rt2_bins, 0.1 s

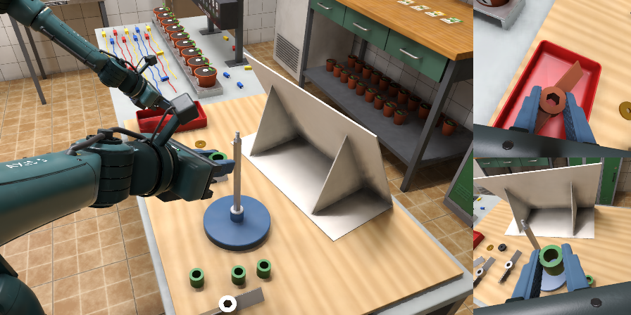R 526 73 298, 59 64 -50, 74 -68 0, 25. L 392 610 70, 61 32 -72, 47 -88 0, 29. Camera 525 -356 656, 5 77 -63, 100 -6 0

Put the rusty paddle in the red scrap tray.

0 128 128 128 128 128 128 255 128 128 123 128 128 128 254
